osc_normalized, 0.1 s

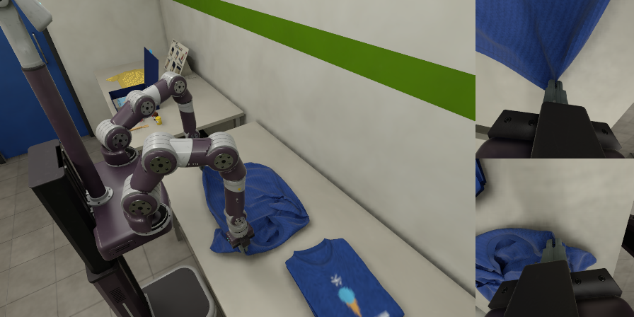R 339 -283 70, 10 0 -100, -100 2 -10, 4. L 418 264 70, 10 1 -100, -99 5 -10, 3. Base. Camera 31 -840 1034, 38 68 -63, 85 -52 -5

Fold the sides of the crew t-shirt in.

[0.054, -0.003, 0.128, -0.003, -0.060, 0.002, 1.00, 0.026, 0.004, 0.128, 0.001, -0.051, 0.006, 0.89, 0.000, 0.000, 0.000]
